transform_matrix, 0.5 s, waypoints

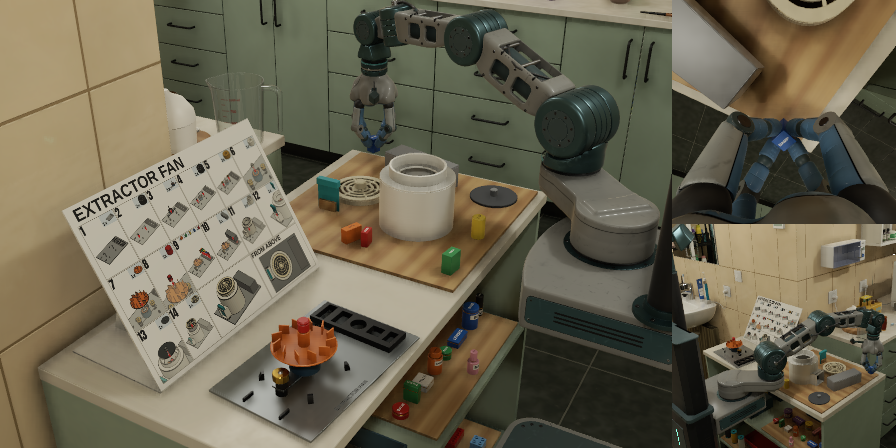R 678 -286 58, 0 0 -100, 96 -28 0, 16, tips 0 -17 157, 17 0 157, 0 18 157, -18 0 157. Base. Camera -175 1287 797, 46 -75 -47, -86 -51 -1
matrix: 0.279 0.960 -0.001 0.678 0.960 -0.279 0.005 -0.286 0.004 -0.002 -1.000 0.058; gripper: 0.016; thumb: 0.000 -0.017 0.157; index: 0.017 0.000 0.157; middle: 0.000 0.018 0.157; ring: -0.018 0.000 0.157
base: 0.000 0.000 0.000

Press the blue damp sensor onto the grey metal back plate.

matrix: 0.271 0.963 0.002 0.673 0.963 -0.271 0.004 -0.255 0.004 0.001 -1.000 0.117; gripper: 0.001; thumb: 0.000 -0.002 0.149; index: -0.006 0.000 0.144; middle: 0.000 -0.006 0.143; ring: 0.003 0.000 0.144
base: 0.000 0.000 -0.001
